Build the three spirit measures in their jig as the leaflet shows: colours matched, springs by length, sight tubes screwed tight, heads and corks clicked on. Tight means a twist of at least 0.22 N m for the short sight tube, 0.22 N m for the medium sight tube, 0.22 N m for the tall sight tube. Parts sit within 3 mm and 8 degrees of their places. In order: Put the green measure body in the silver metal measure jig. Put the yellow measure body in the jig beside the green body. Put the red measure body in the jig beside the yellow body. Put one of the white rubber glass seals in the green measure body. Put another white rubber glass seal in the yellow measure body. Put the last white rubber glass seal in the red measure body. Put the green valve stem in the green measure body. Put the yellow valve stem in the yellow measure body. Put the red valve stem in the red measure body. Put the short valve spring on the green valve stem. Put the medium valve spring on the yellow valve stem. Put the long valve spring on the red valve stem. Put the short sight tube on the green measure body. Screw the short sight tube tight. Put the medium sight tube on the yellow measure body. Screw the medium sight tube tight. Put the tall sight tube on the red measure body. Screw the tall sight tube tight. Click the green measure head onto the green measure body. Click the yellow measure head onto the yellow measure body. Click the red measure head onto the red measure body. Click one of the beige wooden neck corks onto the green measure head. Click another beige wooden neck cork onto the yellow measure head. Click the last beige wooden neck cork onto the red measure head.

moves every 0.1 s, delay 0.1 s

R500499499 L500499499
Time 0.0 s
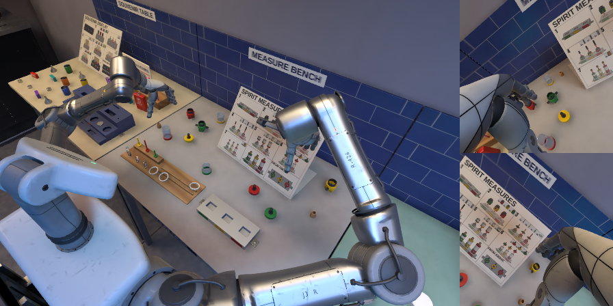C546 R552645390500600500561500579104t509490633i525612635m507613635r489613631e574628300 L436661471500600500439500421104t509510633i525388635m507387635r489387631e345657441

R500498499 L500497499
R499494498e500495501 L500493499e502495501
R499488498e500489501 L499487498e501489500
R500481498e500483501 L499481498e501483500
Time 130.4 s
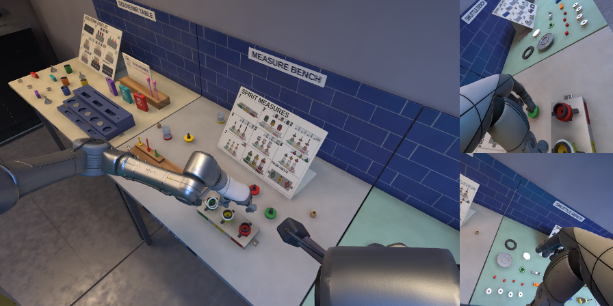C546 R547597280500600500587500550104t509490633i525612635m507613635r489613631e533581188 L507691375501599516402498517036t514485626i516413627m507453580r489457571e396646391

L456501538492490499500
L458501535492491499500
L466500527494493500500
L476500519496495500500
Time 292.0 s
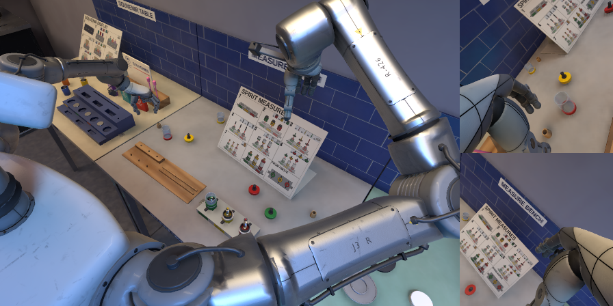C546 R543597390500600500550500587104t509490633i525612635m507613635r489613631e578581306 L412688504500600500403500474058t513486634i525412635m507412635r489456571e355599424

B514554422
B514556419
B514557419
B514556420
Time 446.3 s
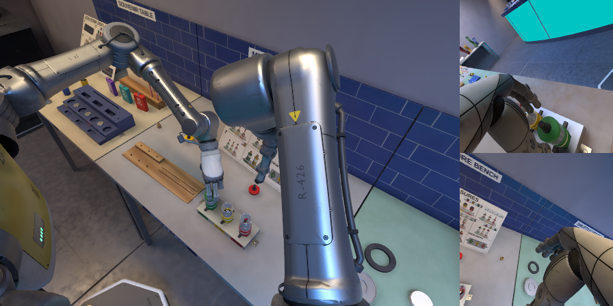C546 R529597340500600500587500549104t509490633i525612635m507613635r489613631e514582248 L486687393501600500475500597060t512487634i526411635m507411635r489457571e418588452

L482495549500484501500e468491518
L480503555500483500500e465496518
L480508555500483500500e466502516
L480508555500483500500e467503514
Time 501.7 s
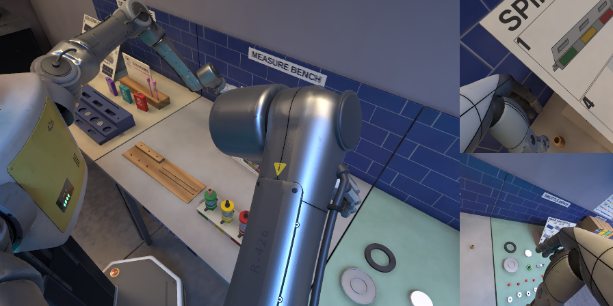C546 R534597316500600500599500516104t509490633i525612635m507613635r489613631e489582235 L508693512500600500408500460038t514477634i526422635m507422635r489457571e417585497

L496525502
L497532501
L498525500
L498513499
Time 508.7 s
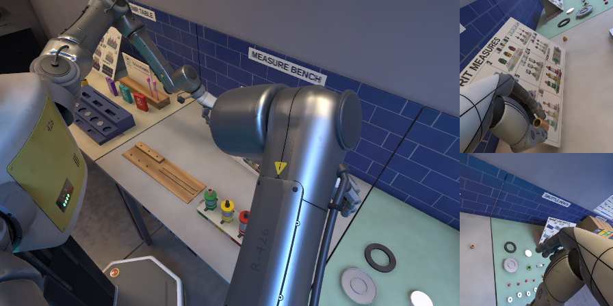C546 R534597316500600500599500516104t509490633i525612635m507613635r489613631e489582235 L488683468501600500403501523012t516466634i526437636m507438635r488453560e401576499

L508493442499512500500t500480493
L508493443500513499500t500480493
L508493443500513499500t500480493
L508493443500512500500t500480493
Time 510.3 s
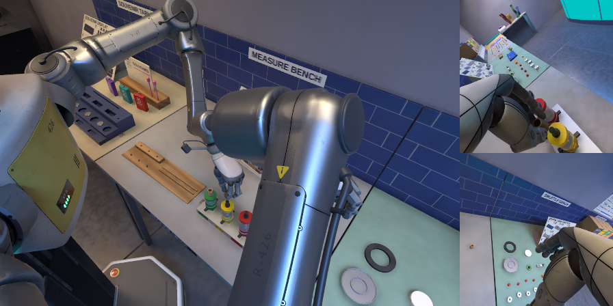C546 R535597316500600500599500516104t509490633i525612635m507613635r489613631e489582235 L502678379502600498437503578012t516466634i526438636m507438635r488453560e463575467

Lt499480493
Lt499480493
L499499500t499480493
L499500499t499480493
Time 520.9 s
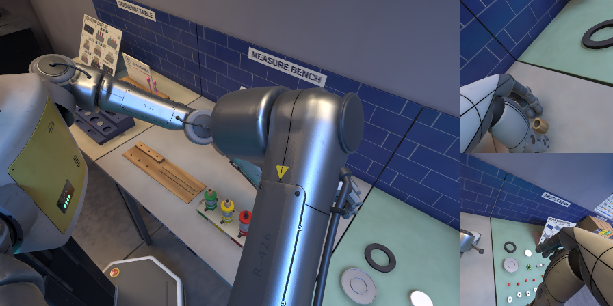C546 R535597316500600500599500516104t509490633i525612635m507613635r489613631e489582235 L582717385500600500409500459038t514476634i525422636m507422635r489457571e481626401

hold
L496497501
L495497501
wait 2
L496497501
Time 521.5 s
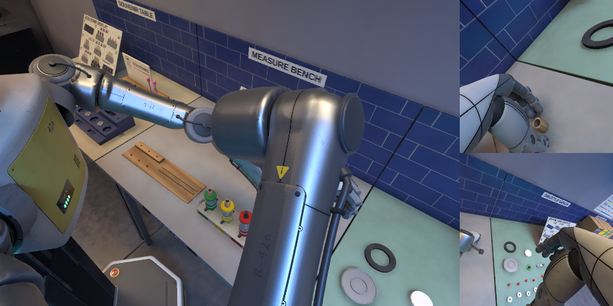C546 R535597316500600500599500516104t509490633i525612635m507613635r489613631e489582235 L582717385500600500409500459038t514476634i525422636m507422635r489457571e481625402

hold
Lt501497500i500504500m500504500
Lt501495500i500506500m500505500
Li500506500m500505500
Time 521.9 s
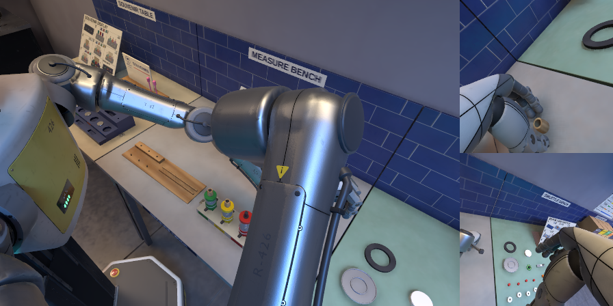C546 R535597316500600500599500516104t509490633i525612635m507613635r489613631e489582235 L582716385500600500409500459036t514476634i525423636m507423635r489457571e482625402

Lt501496500i500506500m500505500
Lt501496500i500506500m500505500
Li500506500m500505500
Lt501496500i500506500m500505500
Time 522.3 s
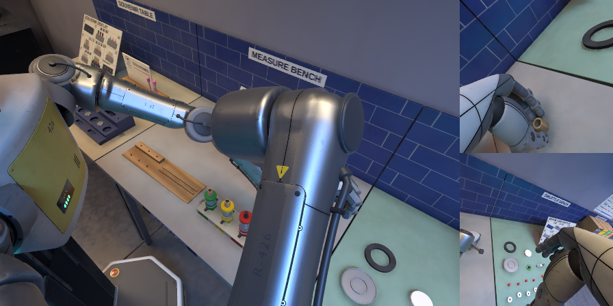C546 R535597316500600500599500516104t509490633i525612635m507613635r489613631e489582235 L582716385500600500409500459023t515470634i525432636m507430635r489457571e482625402

Lt501496500i500506500m500505500
Lt501496500i500507499m500505500
Lt500499500i500502499m500501500
Lt501491497i499504498m500503498r500500499
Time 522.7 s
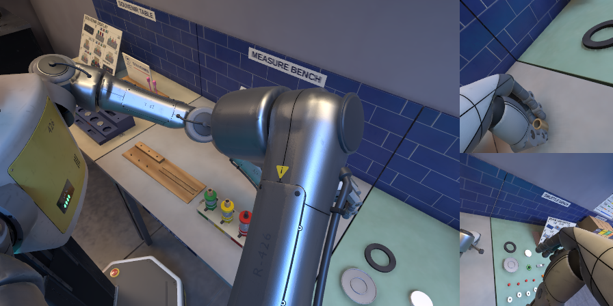C546 R535597316500600500599500516104t509490633i525612635m507613635r489613631e489582235 L582716385500600500409500459015t516468635i526438636m507436636r489457571e482625402

Lt502482494i498507497m500506496r500500497
Lt502478492i498511496m499509495r500500497
Lt502480493m499510496r500500497
Lt502480494i498512496r500500497
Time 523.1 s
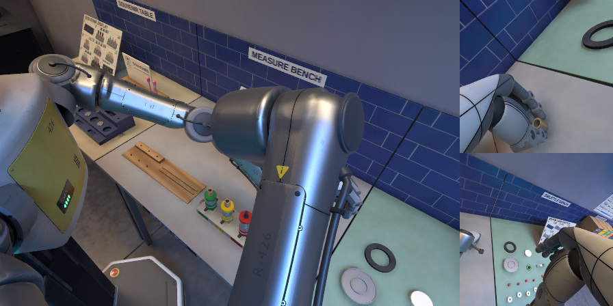C546 R535597316500600500599500516104t509490633i525612635m507613635r489613631e489582235 L582716385500600500409500459012t516465634i526438636m507436635r489456569e482625402

Lt502481494r500500497
Lt502480494i497511496r500500497
Lt501481493m500510495r500499497
L496494501t501481493r500499497
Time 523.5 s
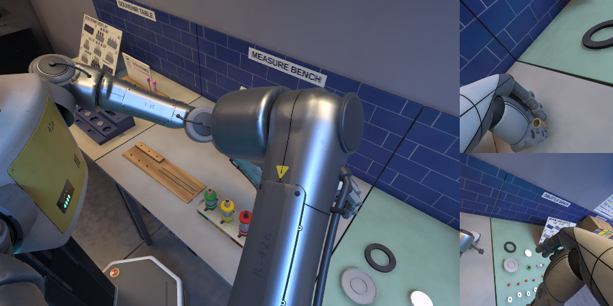C546 R535597316500600500599500516104t509490633i525612635m507613635r489613631e489582235 L581716385500600500409500459010t516465634i527440635m506436635r489456565e482625402

L496487501t501481493
L497481502t501481493r500499498e504488511
L497479502t501481493e504488511
L496484501t501481493r500499499
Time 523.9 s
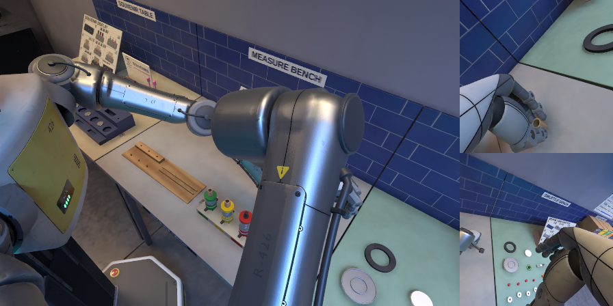C546 R535597316500600500599500516104t509490633i525612635m507613635r489613631e489582235 L582713385500600500409501459011t516465634i526439635m506436635r489455562e483620406

Lt501481493r500499499
Lt501481493
L498498501t501481494
Lt501481494
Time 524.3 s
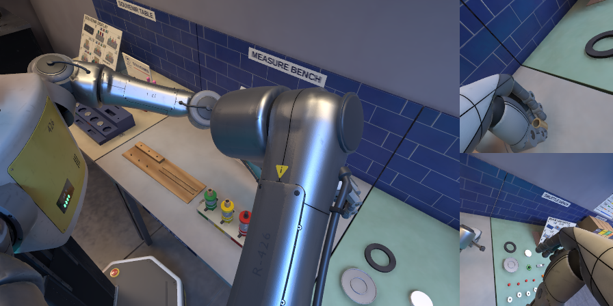C546 R535597316500600500599500516104t509490633i525612635m507613635r489613631e489582235 L581709385500600500409500459011t516465633i526439635m506436635r489454560e484617408

L497492501t501481494
L495481501500501500500t501481493
L490469499500503500500t501481493
L482461497500505500500t501481493
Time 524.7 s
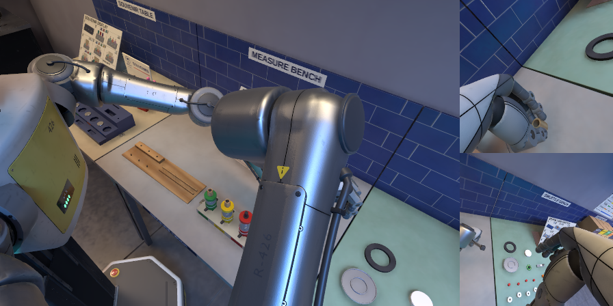C546 R535597316500600500599500516104t509490633i525612635m507613635r489613631e489582235 L581706385500600500409500459011t516465634i526439635m506436635r489454560e485614411

L471459493499509500500t501481494e501454535
L460463490499513500500t501481494e498455536
L453471488499516500500t501481494e494464536
L450477486499517501500t501481493e491472533
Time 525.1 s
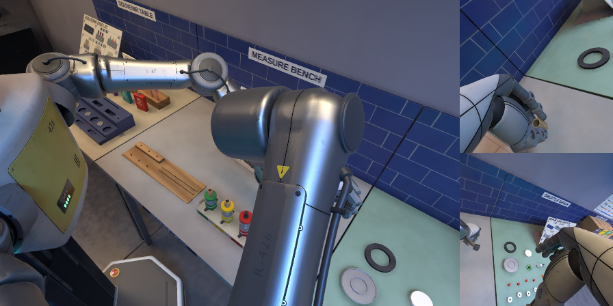C546 R535597316500600500599500516104t509490633i525612635m507613635r489613631e489582235 L571691382502600500404502471011t516465634i526439635m506436635r489454560e485595426

L448481486499517501500t501481493e490477529
L448482486499518501500t501481493e489479527
L448482486499518501500t501481494e488484527
L448481486499518500500t500481494e489485522
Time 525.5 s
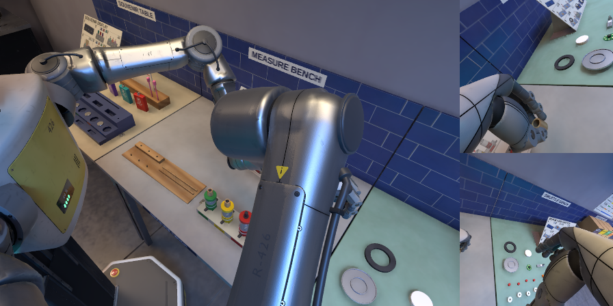C546 R535597316500600500599500516104t509490633i525612635m507613635r489613631e489582235 L551682377503600499400503494011t516465633i526439635m506436635r489454560e481584439

L448482485499518500500t500481494e489484520
L447482485499518501500t500481493e489486518
L450486486499517501500t500481493e490491517
L454492487499516500500t500481493e492498514
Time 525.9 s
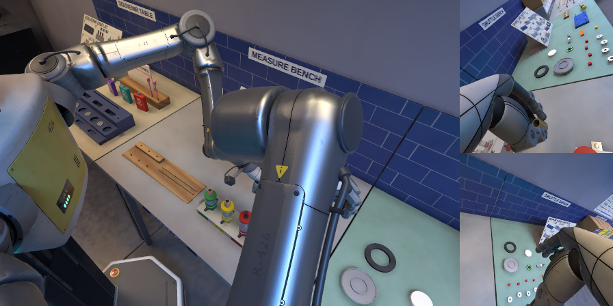C546 R534597316500600500599500516104t509490633i525612635m507613635r489613631e489582235 L530674370504600498402504519011t516465634i526439635m506436635r489454560e476578448

L465504491499512501500t500481494e496505509
L481515496499507501500t500481494e500513503
L493516499t500481494e502514499
L498510500t500481493e502509498
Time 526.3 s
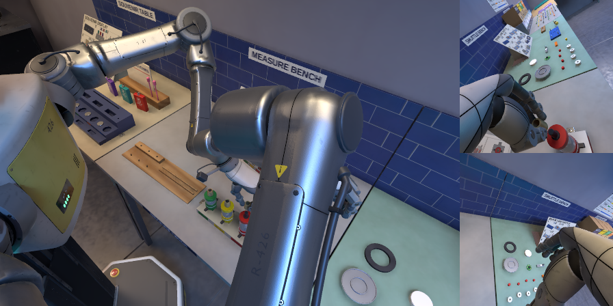C546 R534597316500600500599500516104t509490633i525612635m507613635r489613631e489582235 L516675367504600496407505536011t516465634i526439635m506436635r489454560e474579452

Lt500481493e500504501
Lt500481493
Lt500481493
L499500500t500481494
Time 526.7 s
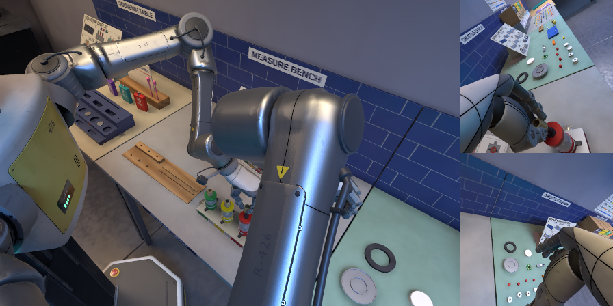C546 R535597316500600500599500516104t509490633i525612635m507613635r489613631e489582235 L516678366503600496407505536011t516465634i526439635m506436635r489454560e474582453

L499504499499500501500t500481494
L499506499t500481494
L499507499t500481493
L498505500t500481493
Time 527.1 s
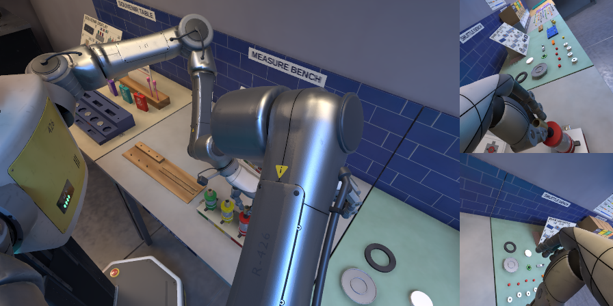C546 R535597316500600500599500516104t509490633i525612635m507613635r489613631e489582235 L516679366502600495407504536011t516465634i526439635m506436635r489454560e475583452

Lt500481493
L499500501t500481494
Lt500481494
Lt500481494
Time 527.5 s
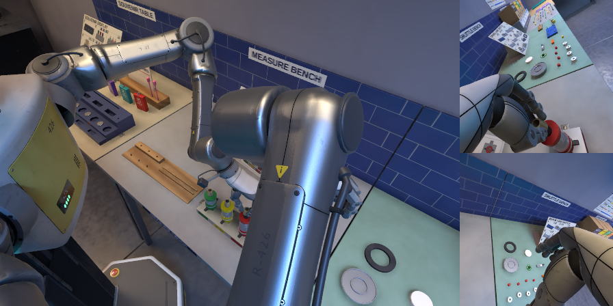C546 R534597316500600500599500516104t509490633i525612635m507613635r489613631e489582235 L516681366502600495407504536011t516465634i526439635m506436635r489454560e475585452

Lt500481493
Lt500481493
L500500500t499481493
L501500500t499481494
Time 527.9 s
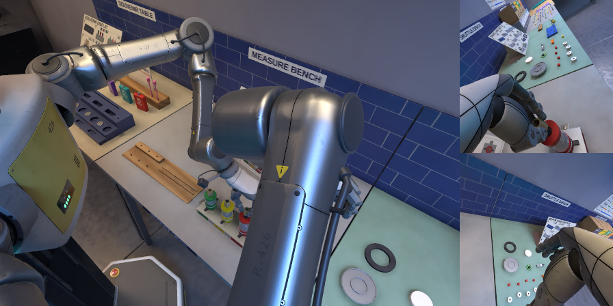C546 R535597316500600500599500516104t509490633i525612635m507613635r489613631e489582235 L516681366502600495407504536011t516465634i526439635m506436635r489454560e475585452

Lt499481494
Lt499481494
Lt499481493
Lt499481493
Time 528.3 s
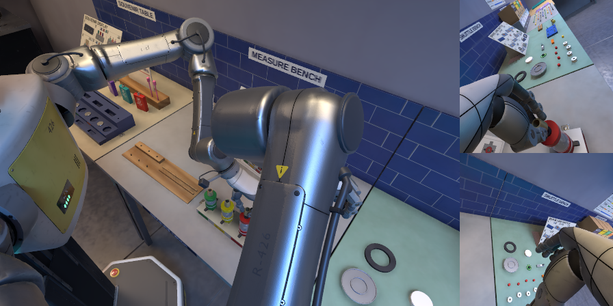C546 R535597316500600500599500516104t509490633i525612635m507613635r489613631e489582235 L517681366502600495407504536011t516465634i526439635m506436635r489454560e475585452

L499502500t499481493
L499508500t499481493
L499512501t499481494
L498512501t499481494
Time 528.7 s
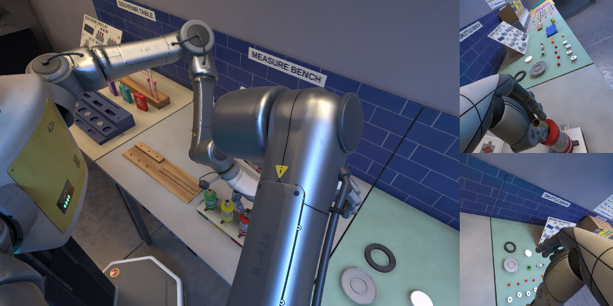C546 R534597316500600500599500516104t509490633i525612635m507613635r489613631e489582235 L517683366502600495407504536011t516465634i526439635m506436635r489454560e475587452

L498508500t499481494
Lt499481493
L499504501t499480493
Lt499480493
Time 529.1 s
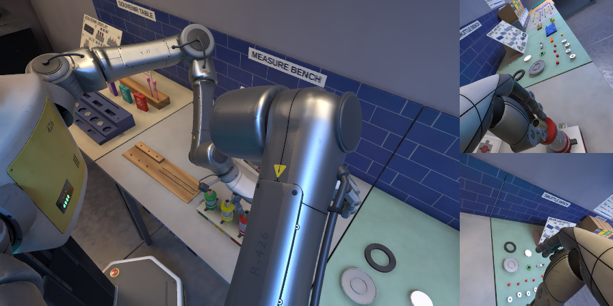C546 R534597316500600500599500516104t509490633i525612635m507613635r489613631e489582235 L516685366503600495407504536011t516465634i526440635m506437634r489454560e475590452

Lt499480493
L499502501t499480493
L499500501t499480493
L499498501t499480493e501496498
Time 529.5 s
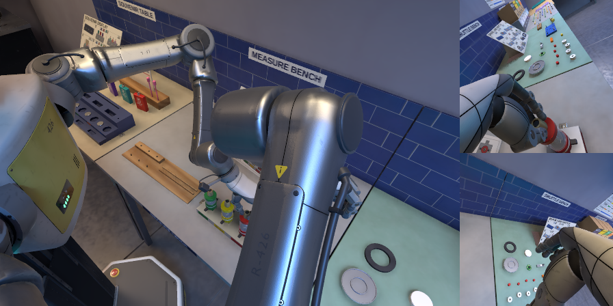C546 R534597316500600500599500516104t509490633i525612635m507613635r489613631e489582235 L517685366502600495407504536011t516465634i526440635m506436634r489454560e475590452

L499497501t499480493
L499496501t499480493m500509496
Lt499480493
Lt499480493
